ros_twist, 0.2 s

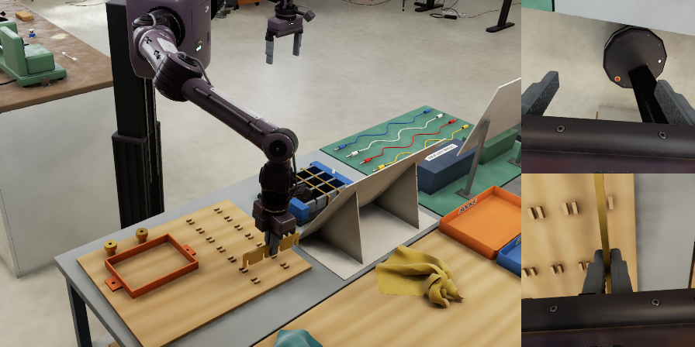R 512 -540 92, 0 0 -100, 78 -63 -1, 6. L 387 48 378, 0 1 -100, -51 -86 -1, 110. Base. Camera 722 -1591 962, -20 83 -52, 97 26 5

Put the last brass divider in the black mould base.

right_twist: {linear: {x: -0.060, y: 0.112, z: 0.051}, angular: {x: -0.01, y: -0.01, z: -0.56}}
right_gripper: {position: 0.000}
left_twist: {linear: {x: 0.000, y: 0.000, z: 0.000}, angular: {x: 0.00, y: 0.00, z: 0.00}}
left_gripper: {position: 0.110}
cmd_vel: {linear: {x: 0.000, y: 0.000}, angular: {z: 0.00}}
